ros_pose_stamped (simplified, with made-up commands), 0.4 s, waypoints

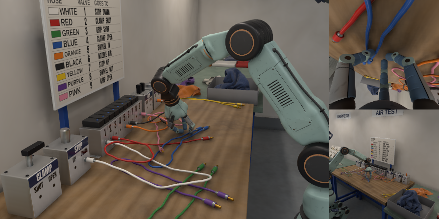R 428 -295 19, -21 -43 -88, 87 -49 4, 21, tips 0 -33 147, 11 6 146, -9 5 147. Base. Camera 175 803 461, 28 -91 -30, -96 -29 -1
pose: {position: {x: 0.4279, y: -0.2951, z: 0.0192}, orientation: {x: 0.839, y: 0.485, z: -0.203, w: 0.139}}
gripper: {position: 0.0212}
thumb: {thumb_x: 0.0000, thumb_y: -0.0333, thumb_z: 0.1466}
index: {index_x: 0.0106, index_y: 0.0062, index_z: 0.1464}
middle: {middle_x: -0.0087, middle_y: 0.0052, middle_z: 0.1468}
base: {forward: 0.0000, left: 0.0000, turn_left: 0.000}

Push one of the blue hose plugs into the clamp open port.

pose: {position: {x: 0.4165, y: -0.3056, z: 0.0164}, orientation: {x: 0.839, y: 0.485, z: -0.202, w: 0.138}}
gripper: {position: 0.0208}
thumb: {thumb_x: 0.0000, thumb_y: -0.0329, thumb_z: 0.1460}
index: {index_x: 0.0108, index_y: 0.0052, index_z: 0.1470}
middle: {middle_x: -0.0086, middle_y: 0.0056, middle_z: 0.1470}
base: {forward: 0.0000, left: -0.0001, turn_left: 0.000}
